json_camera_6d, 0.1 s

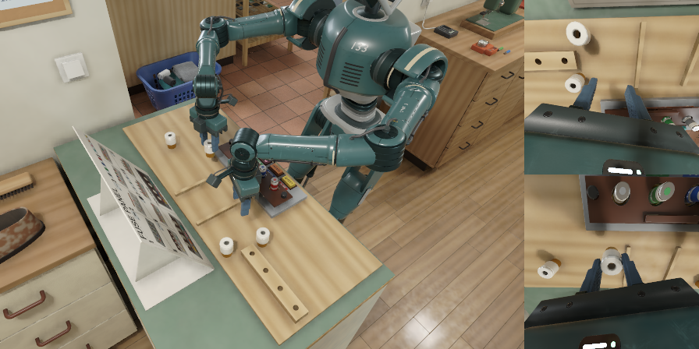R -162 -94 1126, -6 69 72, 77 49 -41, 35. L -57 77 975, -9 69 71, -37 -69 62, 51. Base. Camera 873, 5 -69 -73
{"right": {"position": [-0.162, -0.094, 1.126], "rotation": [0.638, -0.532, 0.557, 0.768, 0.494, -0.408], "gripper": 0.035}, "left": {"position": [-0.057, 0.077, 0.975], "rotation": [-0.924, 0.207, -0.322, -0.371, -0.691, 0.621], "gripper": 0.051}, "base": [0.000, 0.000, 0.000]}

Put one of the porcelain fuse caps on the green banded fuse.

{"right": {"position": [-0.110, -0.099, 1.118], "rotation": [0.304, -0.682, 0.665, 0.951, 0.254, -0.173], "gripper": 0.020}, "left": {"position": [-0.074, 0.113, 0.939], "rotation": [-0.922, 0.196, -0.334, -0.371, -0.689, 0.623], "gripper": 0.051}, "base": [0.000, 0.000, 0.000]}
